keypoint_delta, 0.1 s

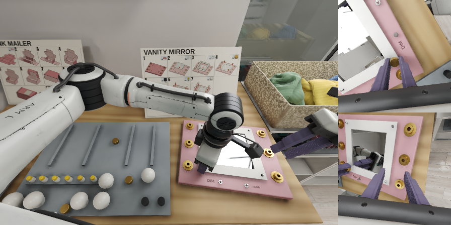R 364 423 229, -40 91 5, 91 41 -12, 50. L 114 470 203, -1 100 0, -50 0 -87, 23. Base. Camera 513, 0 73 69, 100 0 0

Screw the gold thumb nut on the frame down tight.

L500500500499500506501500494 B500500500
